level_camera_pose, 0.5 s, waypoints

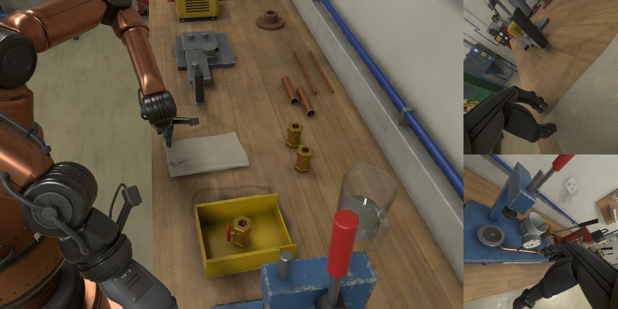R -96 550 259, 0 100 0, 80 0 -59, 81, tips 13 -10 103, 18 89 104, 3 90 105, -11 90 102. L -178 808 919, 1 100 -3, 21 -3 -98, 28, tips 12 -19 104, 20 -60 106, 5 -60 105, -8 -34 56. Camera 827, 1 69 73, 100 -1 0
R476638315500600500580500441081t500500500i500500500m500500500r500500500 L456702480501600497521497402028t500500500i500500500m500500500r500500500

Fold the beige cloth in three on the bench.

L456705480501600497521497402028m500501500
